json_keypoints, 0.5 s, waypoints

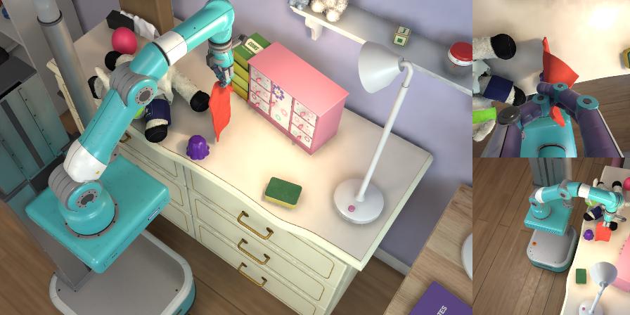R 156 464 1048, 1 0 -100, 99 -17 1, 0, tips 0 3 116, 10 -8 116, -10 5 121. Camera 758 -256 2062, -34 44 -83, 80 60 -1
{"arm": {"points": [155.3, 464.4, 1167.7, 146.2, 466.1, 1047.6, 165.9, 462.8, 1047.7], "thumb": [0.0, 2.6, 116.4], "index": [9.7, -7.7, 116.2], "middle": [-9.7, 5.5, 121.4]}}

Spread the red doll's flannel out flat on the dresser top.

{"arm": {"points": [158.4, 467.4, 1166.3, 149.3, 470.2, 1046.3, 169.1, 464.8, 1046.4], "thumb": [0.0, 20.7, 102.4], "index": [9.7, -17.1, 109.8], "middle": [-9.7, -18.3, 107.5]}}
